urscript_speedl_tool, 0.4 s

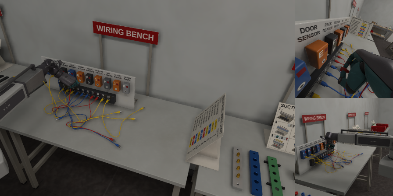R -463 881 1328, 12 93 35, 95 0 -32, 0, tips 18 36 104, 19 59 104, 7 33 70, -8 28 64, -17 31 56. Base. Camera 1047, 4 58 81, 100 -6 0

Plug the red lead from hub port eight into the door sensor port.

speedl(in_tool([0.019, -0.001, 0.005, 0.00, 0.00, 0.00]), a=5)
rq_move(255)
set_thumb([0.000, 0.000, 0.000])
set_index([0.000, 0.000, 0.000])
set_middle([0.000, 0.000, 0.000])
set_ring([0.000, 0.000, 0.000])
set_little([0.000, 0.000, 0.000])
set_base([0.000, 0.000, 0.000])
